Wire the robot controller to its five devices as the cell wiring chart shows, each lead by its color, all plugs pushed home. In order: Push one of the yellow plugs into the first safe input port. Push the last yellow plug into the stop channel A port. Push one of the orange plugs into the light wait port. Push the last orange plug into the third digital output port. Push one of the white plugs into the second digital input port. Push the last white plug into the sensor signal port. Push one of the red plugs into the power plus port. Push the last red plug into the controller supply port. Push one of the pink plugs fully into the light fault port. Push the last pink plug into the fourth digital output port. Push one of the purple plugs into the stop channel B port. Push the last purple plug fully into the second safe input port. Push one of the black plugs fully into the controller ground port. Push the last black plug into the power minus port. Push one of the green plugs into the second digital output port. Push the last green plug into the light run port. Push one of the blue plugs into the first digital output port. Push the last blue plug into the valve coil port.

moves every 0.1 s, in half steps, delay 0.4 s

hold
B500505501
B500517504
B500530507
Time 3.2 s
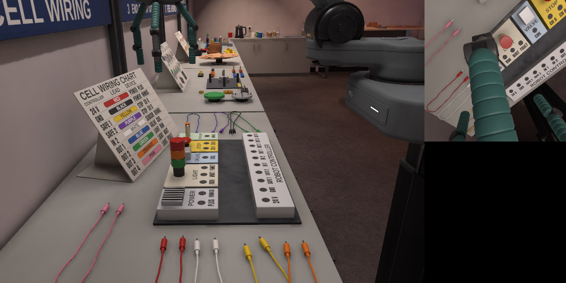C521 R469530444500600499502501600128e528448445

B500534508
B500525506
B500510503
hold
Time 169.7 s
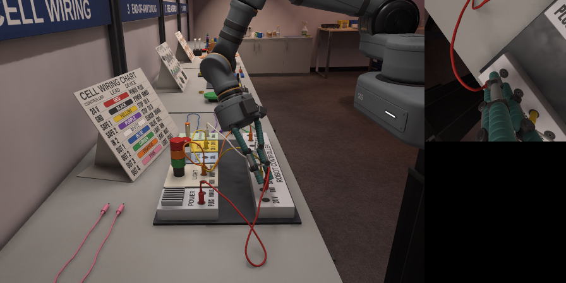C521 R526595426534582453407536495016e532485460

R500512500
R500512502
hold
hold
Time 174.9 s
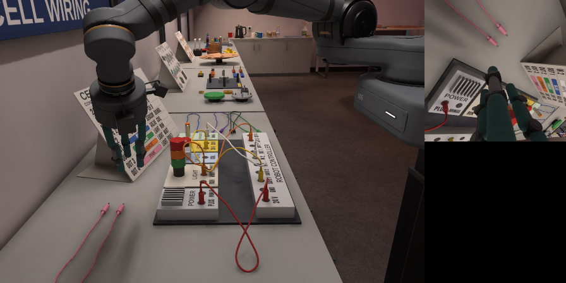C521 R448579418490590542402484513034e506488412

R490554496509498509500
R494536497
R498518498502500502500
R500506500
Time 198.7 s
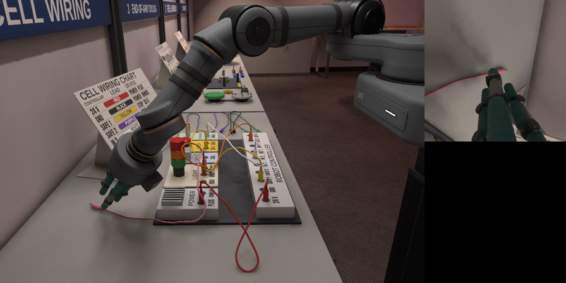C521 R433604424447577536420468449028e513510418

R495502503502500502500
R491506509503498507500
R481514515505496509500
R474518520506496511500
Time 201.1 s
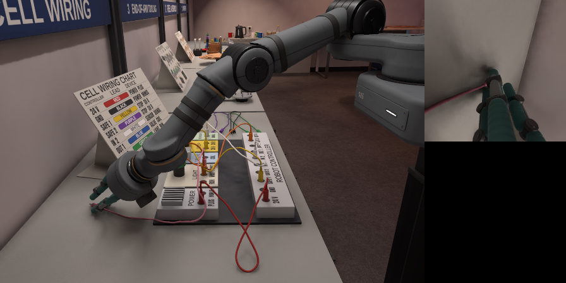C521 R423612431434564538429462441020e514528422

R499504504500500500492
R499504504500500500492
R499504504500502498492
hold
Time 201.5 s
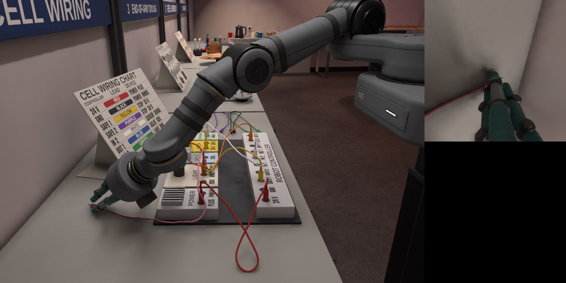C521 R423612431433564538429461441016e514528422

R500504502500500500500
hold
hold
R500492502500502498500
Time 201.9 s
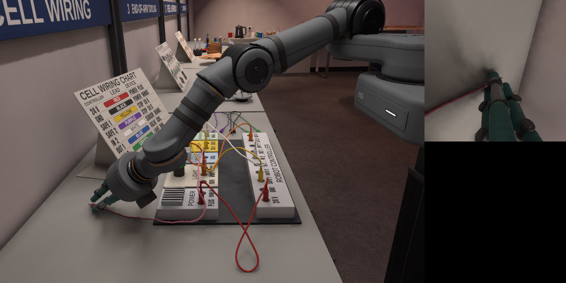C521 R423613431434564538429462441016e514528422

R502476502501502496500
R502452498501506496500
R506432499499510496500
R513416496497516495500
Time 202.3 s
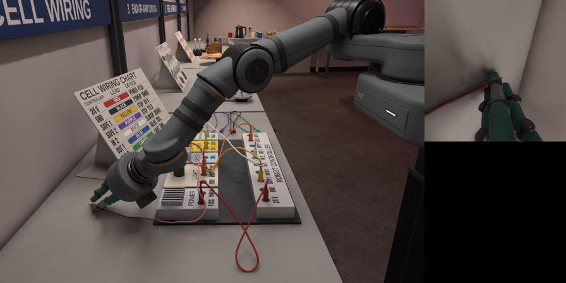C521 R423612432433564538429462441016e514528422

R519406497492524497500
R529402495488528496500
R540406490487530494500
R551414488483530491500
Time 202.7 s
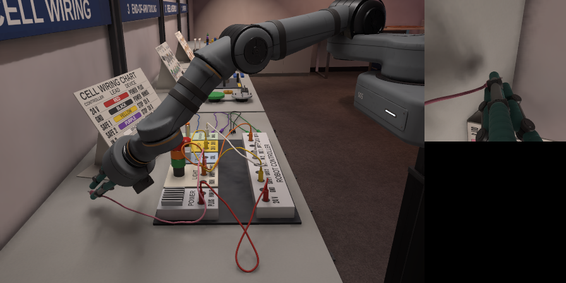C521 R424601432437566541425463445016e513518421

R557424485482530487500e516428499
R565438486482530485500e518438501
R571448487480528485500
R575458490479526482500
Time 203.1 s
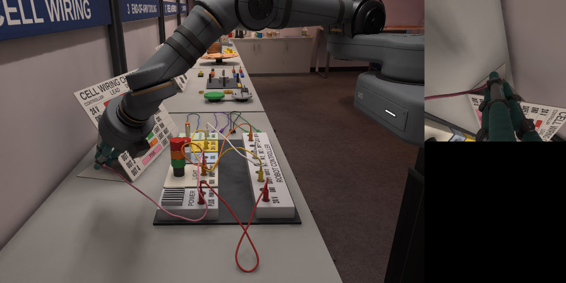C521 R431580430448572546415461464016e514498419

R576466496479524480500
R572472506479524478500
R569474513479526478500
R565476523481526481500
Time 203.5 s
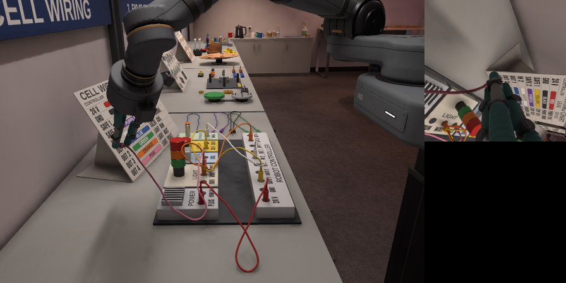C521 R446567427465583543407466488016e519483419

R562480530481526481500
R561484538479526482500e516482553
R558488544479526482500
R555490549479526482500
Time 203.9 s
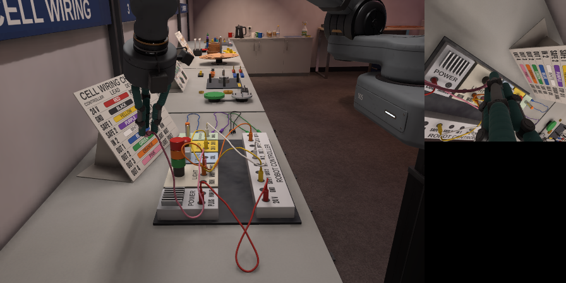C521 R461560428485593534403480510016e522472425

R552492553478526484500
R549496559480526487500
R547498562480526487500
R546500564478528488500
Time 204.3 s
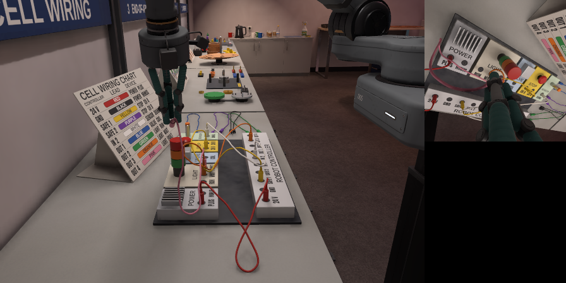C521 R474557437502598520405496531016e526467436

R544502566477528490500
R544504568479526493500
R542506568479526495500
R541508570478528498500
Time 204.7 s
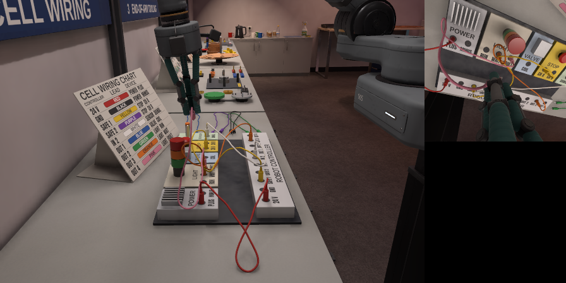C521 R486556451515599500415513550016e530464454

R541510571478528500500
R541510571478528500500e540516575
R539512573479528503500e545520574
R539514573479528507500
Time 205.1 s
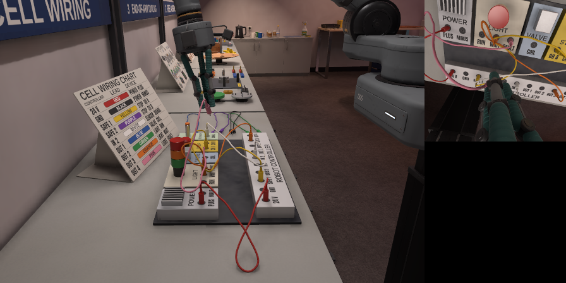C521 R494557465517597483426525562016e534464465

R539514575480528509500
R538516577482528511500
R538518577484528514500
R538520579485528516500
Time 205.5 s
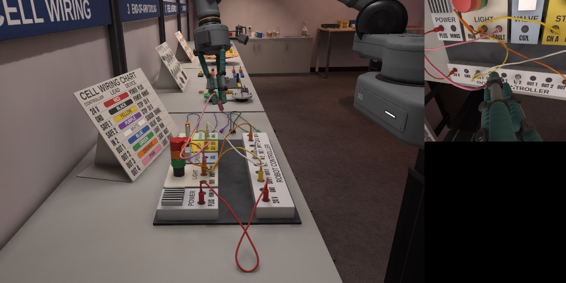C521 R503559481510593464440535572016e543467482

R538524581487528516500
R540528581489528518500
R541534584491526519500
R541540584495524519500
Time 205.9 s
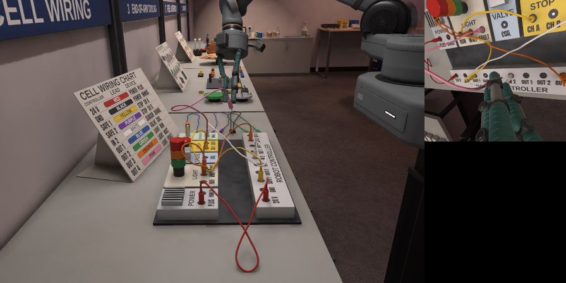C521 R511563498492586450452541578016e554471498

R540548579497522516500e549538550
R539556573502516512500e537544547
R534564564505510509500
R528564551505506505500
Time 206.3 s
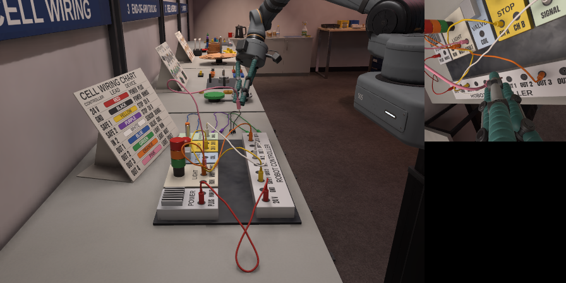C521 R520570516471579446463542583016e568480512

R523560536
R515548523504502501500
R506534511
R503516505
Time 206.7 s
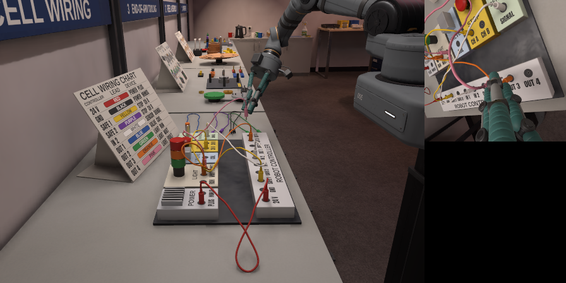C521 R528583532458576450468539586016e578491523

hold
hold
hold
R501514496502500500500
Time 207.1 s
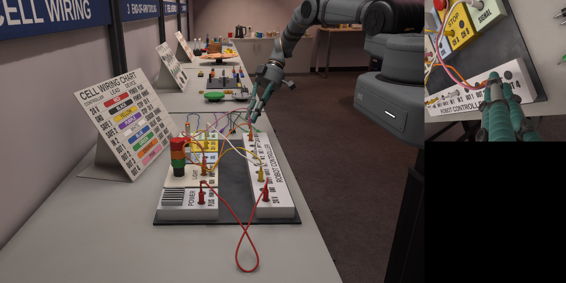C521 R531592536456576452469537587016e580502526

R501526494
R501524496502500502500
R500516500
R502510500
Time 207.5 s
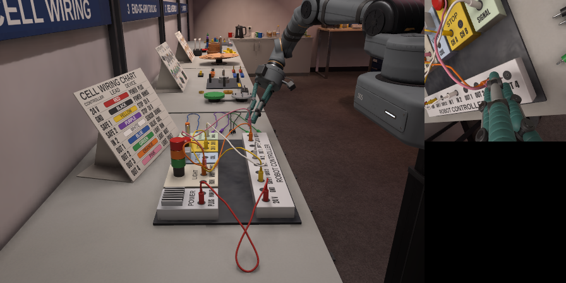C521 R531592536456577453469537588016e580502526

R500510500
R500510500
R500512500
hold
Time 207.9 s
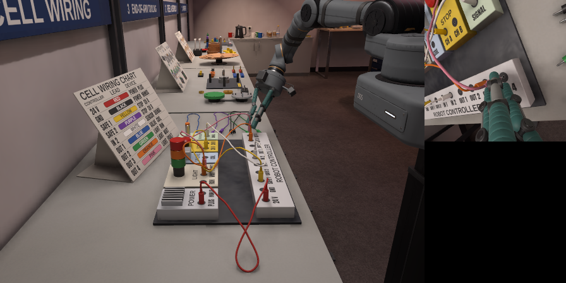C521 R531597536456577453469536588016e580504526

hold
hold
R500504498505498495500
R500504498508498489500
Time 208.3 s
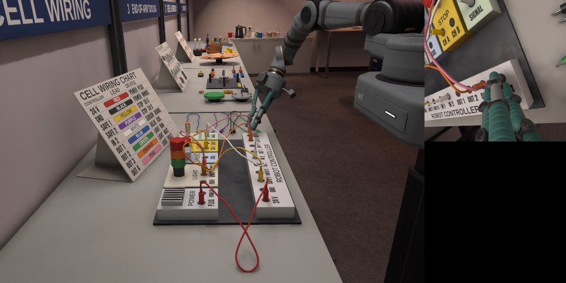C521 R531599536455576454469535588016e580506527

R502502500510500487500
R502502500510500489500
R502504500
R502510500501498496500
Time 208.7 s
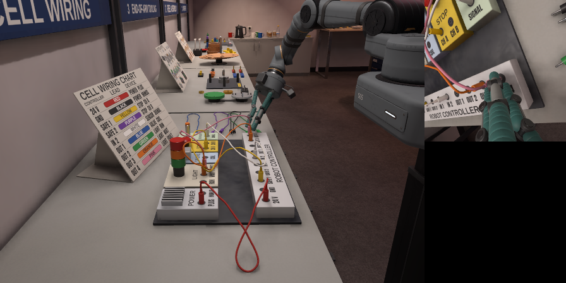C521 R531599536457578455469534589016e580505526

R504514503
R504518501
R502520500
R502520500
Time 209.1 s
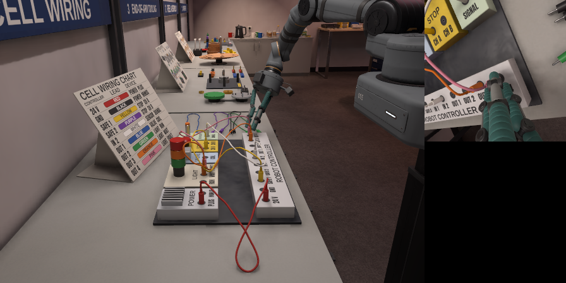C521 R531599536461583459471531591016e577499524

hold
hold
R502504498
R502498498
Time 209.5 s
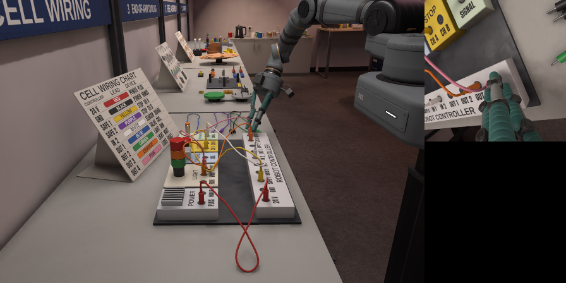C521 R531601536462583459471531590016e577501525

R502496498
R502496498500500500500
hold
hold
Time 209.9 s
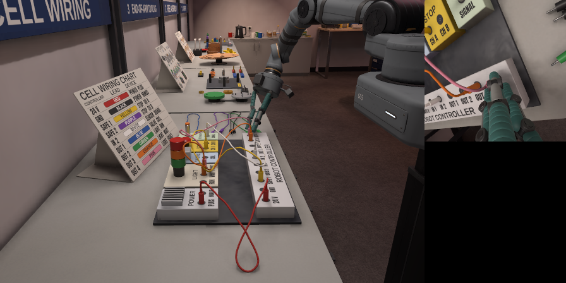C521 R531601536462583459471531590016e577501525

R502496500498500500512
hold
hold
hold
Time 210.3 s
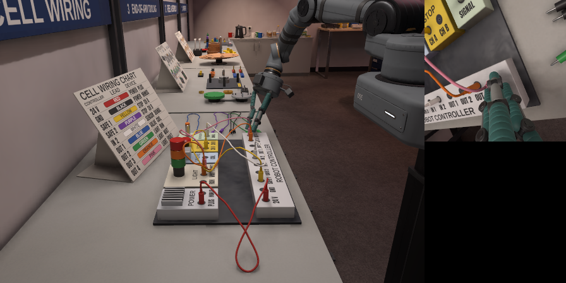C521 R531601536462584460471530591016e577500525

R498498500
R503490505
R509476509
R514460514
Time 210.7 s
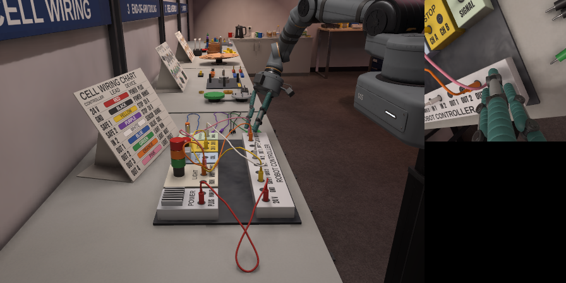C521 R532600536462583459471531591028e577500525

R516444517502500498500
R514426514507500493500
R511414510514498486500
R505418505522498479500
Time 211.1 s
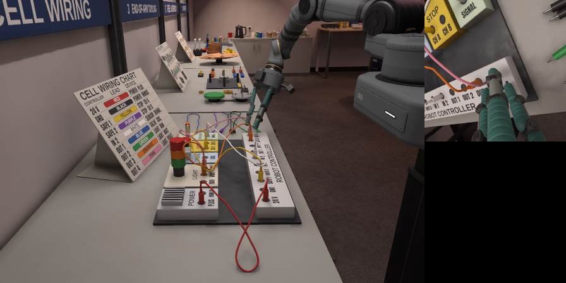C521 R533596537462583459471531591028e578499525

R500426500526498476500
R496434499526498476500
R498438500524498476500
R498444500522498477500
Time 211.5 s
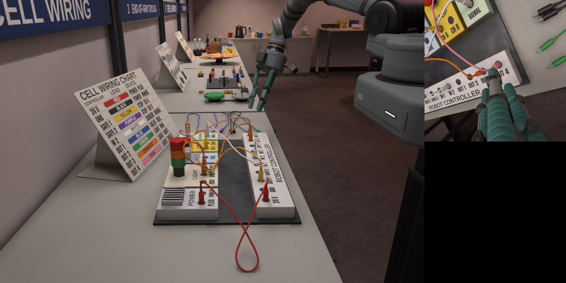C521 R536580541468589467473525593028e579484521

R496450497519498481500
R496460497512498486500
R498470500508500491500
R500486502
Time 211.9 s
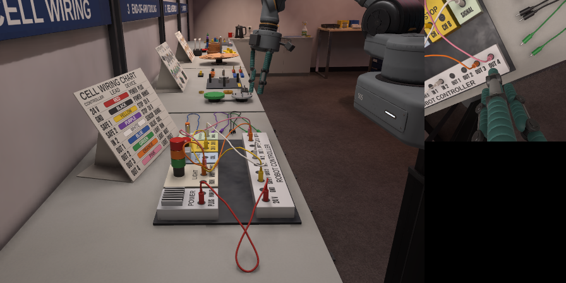C521 R536565540485598485476511596028e575466509

hold
R500500500
hold
hold
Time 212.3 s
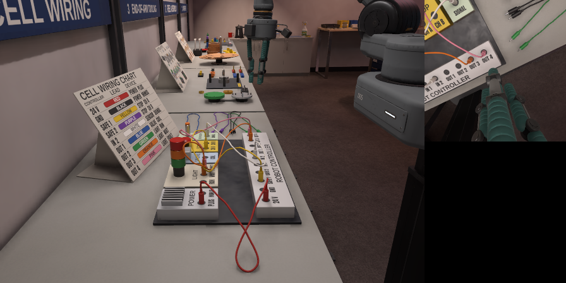C521 R536557540494600495476504597028e571459501

B500495500
B500488500
B499479500
B499471499
B500463499
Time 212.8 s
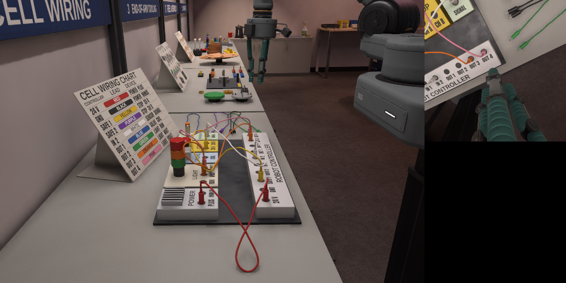C521 R536557540494600494476504597028e571459501

B500456499
B499449499
B499444499
B500440499
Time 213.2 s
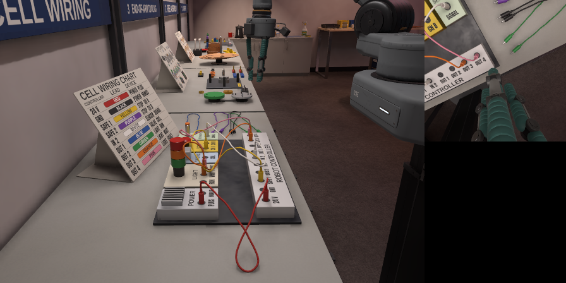C521 R536557548494600494476504597028e572459509

B499436498
B499433498
B500432498
B500432499
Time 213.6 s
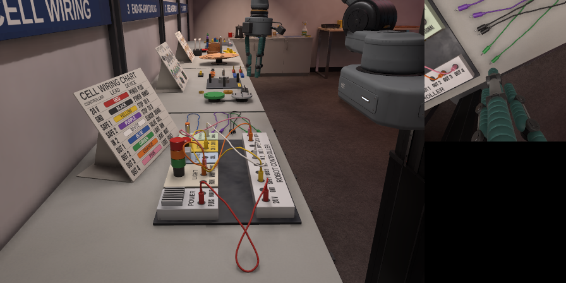C521 R537557571494600494476504597028e572459532

B500432499
B499434499
B499436498
B500440498
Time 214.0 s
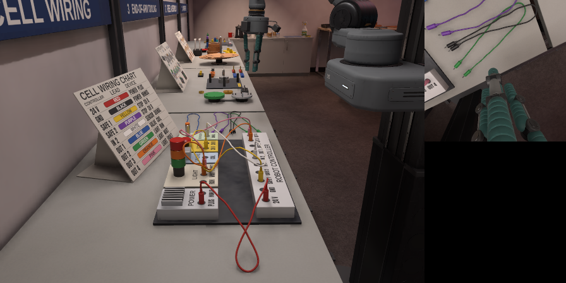C521 R538557601494600494477504597028e573459561

B501445499
B500451499
B499457499
B501464499
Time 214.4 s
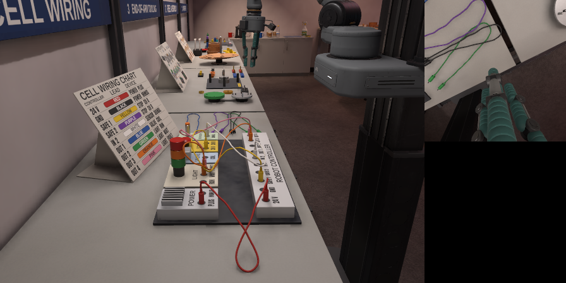C521 R539557631494600494477504597028e574459591

B501471499
B499479500
B500488500
hold
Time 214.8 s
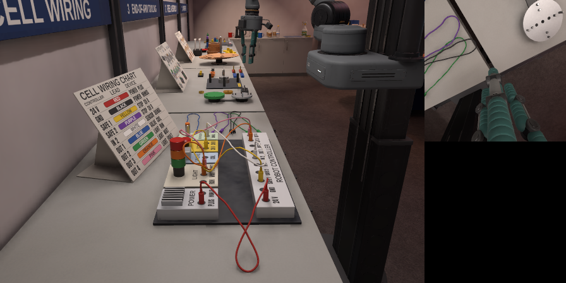C521 R540557653494600494478505597028e575459614

hold
hold
hold
hold
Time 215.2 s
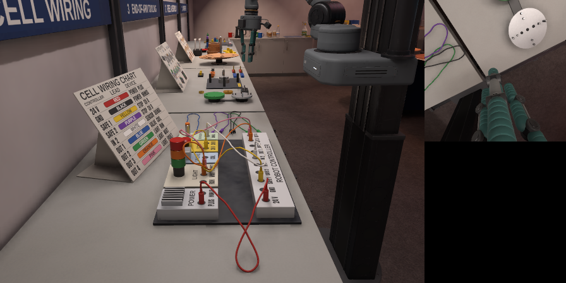C521 R540557664494600494478505597028e575459623

hold
hold
hold
R500500500
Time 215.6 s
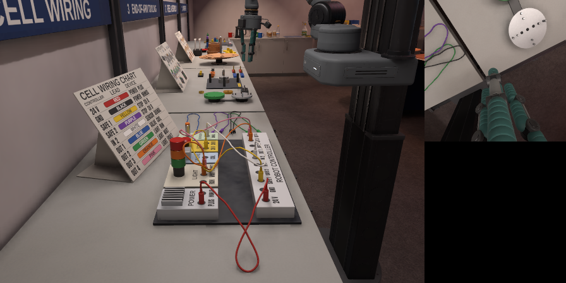C521 R540557663494600494478504597028e575459623

hold
R498500498
R496500489500504498500
R491500478499510496500
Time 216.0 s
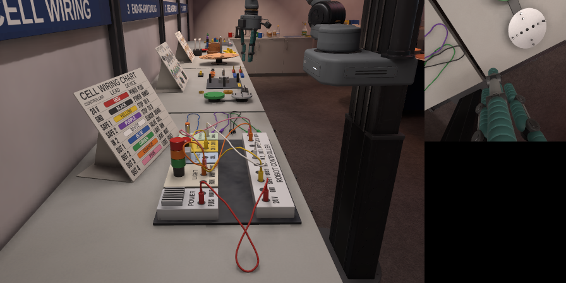C521 R540557663494600494478504597028e575459623

R487500468497518493500
R482502459495524493500
R480504450493530495500
R480504448491534494500
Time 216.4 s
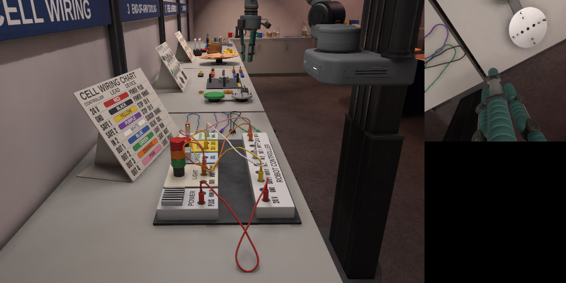C521 R540557662495600494480504598028e575458623

R480506448489534494500
R480508448489534494500
R479508452487534494500
R479508452487534494500
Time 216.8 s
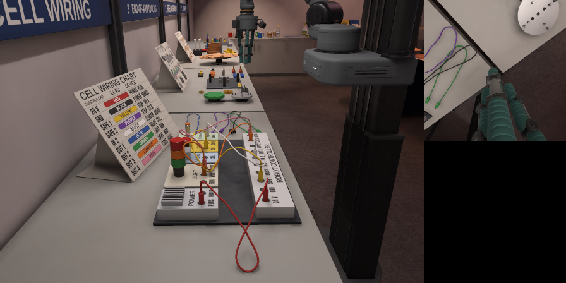C521 R536558652498600491501509600028e571456619

R481508454487534494500
R481510452487534494500
R483512455487534492500
R481512454487532492500
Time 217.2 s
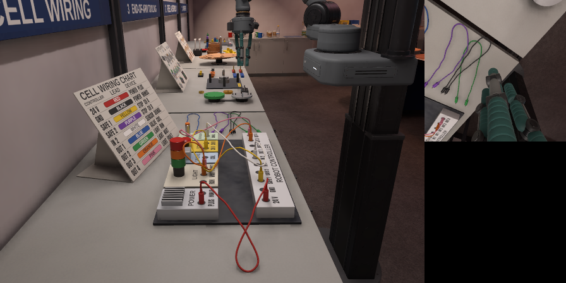C521 R531559641499598482527517595028e567456617

R481512454487532492500
R483514457487532490500
R483514457487532490500
R481516456486532488500
